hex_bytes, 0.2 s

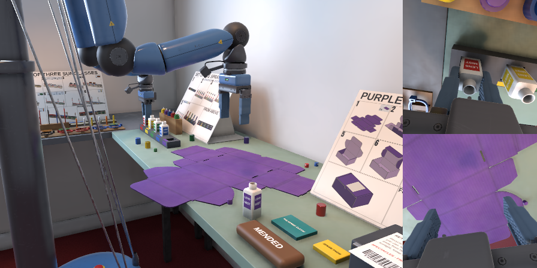R 92 185 948, 0 100 0, 46 0 -89, 94. L -259 299 1555, 0 100 0, 45 0 -89, 31. Base. Camera 366, 0 24 97, 100 1 0

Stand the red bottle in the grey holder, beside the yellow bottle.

8008008008008008000008027FB7FF800800800762800800800
